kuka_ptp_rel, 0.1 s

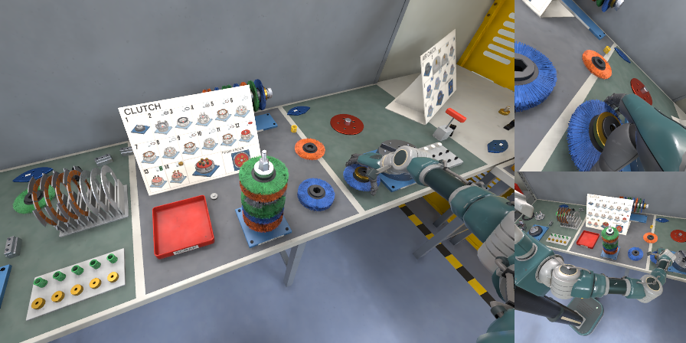R joints 54 51 -71 52 96 -33 -32, 652 -403 33, 4 -4 -100, 95 32 2, 96, tips 15 -20 119, 21 116 118, 4 115 120, -12 110 120, -28 108 99. Torso joints 822. Base. Head -3 49. Camera 133 -11 691, 66 -4 -75, -6 -100 0

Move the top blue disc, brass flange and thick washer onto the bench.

PTP_REL {A1 0.06, A2 0.12, A3 -0.11, A4 0.32, A5 -0.23, A6 0.03, A7 0.39}
